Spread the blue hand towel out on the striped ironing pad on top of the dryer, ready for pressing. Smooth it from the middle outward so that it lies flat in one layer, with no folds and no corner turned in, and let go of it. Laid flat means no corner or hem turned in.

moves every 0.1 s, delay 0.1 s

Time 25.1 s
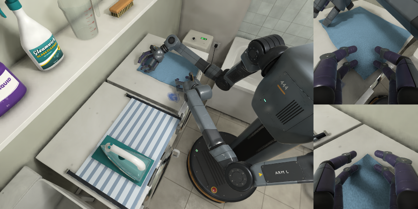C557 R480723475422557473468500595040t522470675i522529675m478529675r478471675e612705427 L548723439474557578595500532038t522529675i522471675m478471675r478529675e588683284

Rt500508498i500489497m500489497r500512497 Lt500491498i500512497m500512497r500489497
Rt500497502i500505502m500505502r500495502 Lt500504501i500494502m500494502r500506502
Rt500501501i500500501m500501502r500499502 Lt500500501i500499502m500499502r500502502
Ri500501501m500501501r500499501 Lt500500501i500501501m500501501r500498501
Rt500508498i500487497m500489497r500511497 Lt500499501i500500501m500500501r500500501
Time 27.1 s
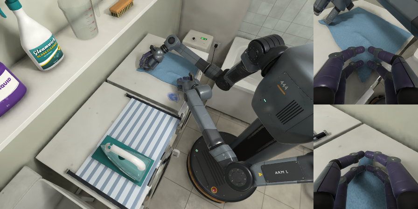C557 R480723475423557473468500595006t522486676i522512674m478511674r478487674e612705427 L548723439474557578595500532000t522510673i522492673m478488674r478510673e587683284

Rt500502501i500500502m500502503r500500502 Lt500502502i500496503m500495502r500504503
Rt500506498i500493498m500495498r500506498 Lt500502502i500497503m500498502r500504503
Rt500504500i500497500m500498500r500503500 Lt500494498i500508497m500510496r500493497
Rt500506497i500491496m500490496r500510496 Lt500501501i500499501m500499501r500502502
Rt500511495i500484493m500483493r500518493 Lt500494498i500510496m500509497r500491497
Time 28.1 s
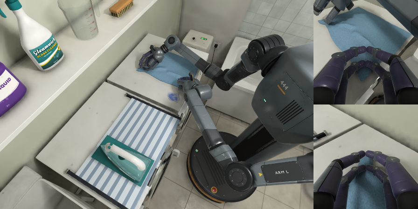C557 R480723475422557474468500595000t522491676i522508677m478508675r478489675e612705427 L548723439474557578595500532000t522510676i522492676m478491675r478507675e588683284

Rt500506500i500494500 Lt500495500i500504500m500504500r500498501
Rt500502499i500497499m500500501r500499501 Lt500494500i500505500m500505500r500496501
Rt500509496i500488494m500491497r500508497 Lt500494499i500506499r500495500
Rt500517491i500476487m500480491r500520491 Lt500494499m500506500r500495500
Rt500524486i500467480m500470483r500530484 Lt500494497i500508497m500505498r500495498
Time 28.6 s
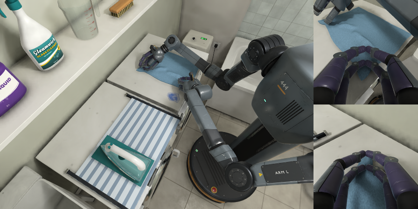C557 R480723475422557474468500595000t522493677i522507677m478505674r478492674e612705427 L548723439474557578595500532000t522507678i522492678m478492677r478506677e587683284

Rt500525486i500465479m500471483r500529484 Lt500486493i500520490m500518491r500483491
Lt500477488i500532482m500529483r500471483
Lt500474485i500537477m500535478r500465478
Li500537478m500535479r500466479
hold
Lt500475486
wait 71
R499502500
R499501500t500520489i500470483m500476487r500525487 L499502500t500479488i500532482m500530483r500471483
Rt500504496i500490493m500494496r500508496 Lt500495495i500513492m500512493r500490493
R500499500t500497499i500500498m500502500r500500501 L500500500t500501498i500503497m500502498r500499498
R500492500t500487500i500513500m500514502r500488502 L500493500t500511500i500490499m500490500r500512500
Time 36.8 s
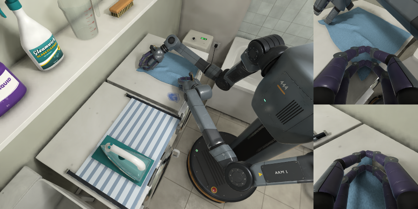C557 R480723475423557473468500595000t522492675i522507675m478507674r478492674e612705427 L548723439474558578595500532000t522508676i522493676m478492676r478506675e587683284

R499486500t500495501i500506501m500509502r500493502 L500486500500499500500t500504500i500496500m500495500r500507500
R500485498501494499500t500489501i500512501m500514501r500487501e493495510 L502485500500495500500t500510500i500489500m500488500r500513500
R500488496501488497500t500497500i500504500m500504500r500496500 L503488499500491500500t500503500i500496500m500496500r500504500
R499492496502486496500t500489500i500512500m500510500r500489500 L504492499500489500500t500511500i500488500m500489500r500511500
R499496495502485495500t500497500i500503500m500502500r500498500 L504496499499487500500t500504500i500495500m500496500r500503500
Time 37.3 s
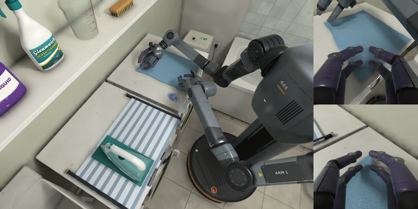C557 R479717473429561464455500589020t522480676i522519676m478520676r478480676e609701435 L549717438466558574591500542017t522518676i522482676m478482676r478518675e590685285

R499498494502484496500t500490500i500510500m500509500r500490500 L504498500499487500500t500511500i500488500m500489500r500511500e518516512
R499498494502485496500t500485500i500515500m500515500r500485500 L504498500500488500500t500516500i500484500m500484500r500516500e513511512
R500499495502488497500t500483500i500517500m500517500r500483500 L504497501500490500500t500518500i500482500m500482500r500518500e488489506
R500499497502491498500 L503498500500492500500e464465502
R499500497502492498500 L501501499499493499500e460457503
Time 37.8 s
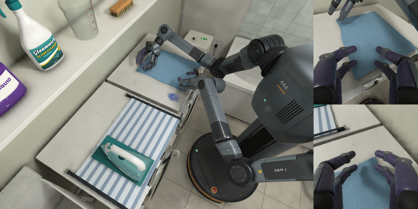C557 R480717470445567450433500574060t522460676i522539676m478539676r478461676e603695444 L550716438451558565580500561060t522540676i522461676m478461676r478539676e587682288

R499499497502492498500 L501502498499494499500e467460507
R500499496501492498500 L502500499499494499500e474464510
R500499497501493499500 L502499499499494500500e481469511
R500499498501495499500 L501500499499496500500e489481508
hold
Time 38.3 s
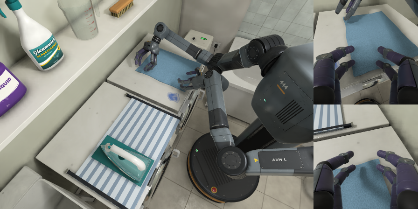C557 R480717469452569446425500566062t522459676i522540676m478540676r478460676e599691448 L551716438445558560574500568062t522540676i522460676m478459676r478540676e575665292

hold
hold
R498505500 L500505501
R496511500 L499510502e499497504
R497514501e502498503 L499514502e496492505
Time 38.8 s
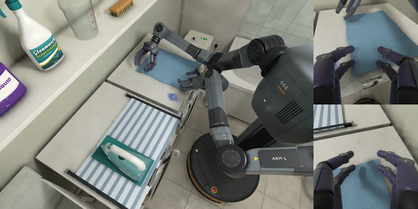C557 R478720469453569446425500566062t522459676i522540676m478540676r478460676e598691448 L550719438445559559574500568062t522540676i522460676m478459676r478540676e575665293

R498515500e510493512 L500515501e495490505
R499512500e512491515 L500512500e496491504
R501507500t500505500i500496500m500496500r500505500e510492512 L501507500t500496500i500504500m500504500r500496500e497493503
R503504499t500506500i500495500m500495500e509497506 L500504499t500495500i500505500m500505500e498496502
R504503498t500509500i500491500m500491500r500509500 L498503499t500491500i500509500m500509500r500492500
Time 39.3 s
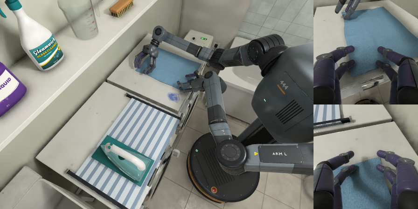C557 R479723469453569446425500566056t522463676i522538676m478538676r478462676e603687454 L550723438445558560574500568057t522538676i522462676m478461676r478538675e573661296

R504504497t500504499i500495499m500495499r500505499 L497503500t500498500i500503500m500503500r500497500
R504504497t500510498i500486497m500486497r500514497 L497503500t500492498i500512498m500512498r500487498
R505503498t500507500i500494500m500494500r500507500 L497503500t500494500i500506500m500506500r500495500
R505503498t500511501i500489501m500490501r500511501 L496503500t500489500i500511500m500511500r500489500
R505503498t500510501i500491502m500491502r500509502 Lt500490501i500510501m500510501r500491501
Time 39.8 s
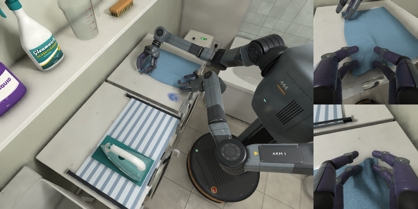C557 R481724467452569446425500566028t522477676i522524676m478527676r478476676e605688454 L549723438445559560574500568032t522525676i522475676m478472675r478528675e573660296

R505503497t500505500i500496500m500496501r500503501 L497503499t500496501i500504501m500504501r500497501
R504503497t500506500i500494500m500495500r500505500 L497503499t500496500i500505500m500504500r500496500
R504504498t500506500i500494500m500494500r500506500 L496503500t500495500i500505500m500505500r500495500
Ri500495500r500505500 Lr500495500
R501503499t500506500i500494500m500494500r500505500 L498502499t500495500i500505500m500504500
